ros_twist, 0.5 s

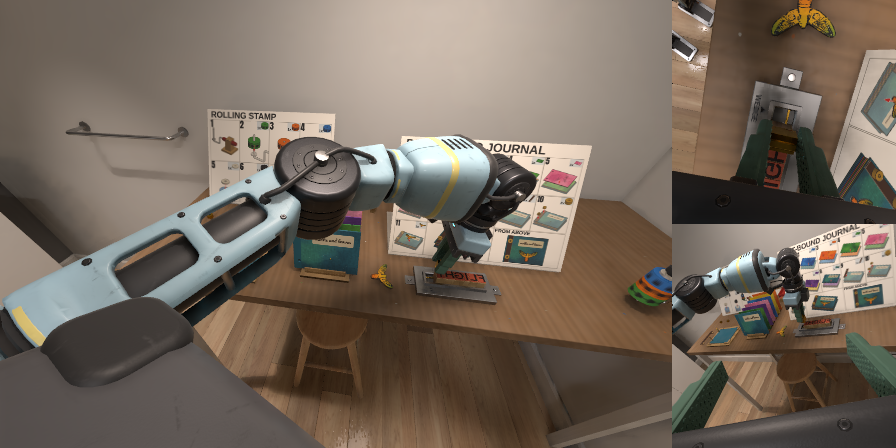R 295 -319 320, 62 73 -28, 71 -68 -21, 110. L 600 17 65, -7 17 -98, 93 36 -1, 23. Base. Head 30 40. Camera 187 43 463, 67 38 -64, 50 -87 0

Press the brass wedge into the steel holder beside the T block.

right_twist: {linear: {x: 0.000, y: 0.000, z: 0.000}, angular: {x: 0.00, y: 0.00, z: 0.00}}
right_gripper: {position: 0.110}
left_twist: {linear: {x: -0.013, y: 0.029, z: -0.019}, angular: {x: -0.02, y: -0.03, z: 0.00}}
left_gripper: {position: 0.000}
cmd_vel: {linear: {x: 0.000, y: 0.000}, angular: {z: 0.000}}
head: {pan: 0.00, tilt: 0.00}
